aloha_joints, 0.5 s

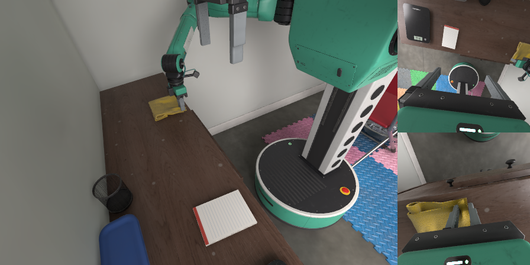R joints 97 53 -114 102 -91 70 49, 617 -308 831, 1 1 -100, 0 100 1, 23. L joints 130 25 -104 86 123 -96 59, 613 96 1213, 1 2 -100, 0 -100 -2, 110. Torso joints 589. Camera 782 423 1342, -22 -70 -68, -91 40 -12
[2.267, 0.433, -1.808, 1.508, 2.143, -1.679, 1.034, 1.00, 1.697, 0.917, -1.982, 1.775, -1.592, 1.214, 0.853, 0.21, 0.589]

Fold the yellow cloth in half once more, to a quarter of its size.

[2.267, 0.432, -1.808, 1.507, 2.143, -1.680, 1.033, 1.00, 1.699, 0.912, -1.980, 1.780, -1.591, 1.218, 0.863, 0.26, 0.589]
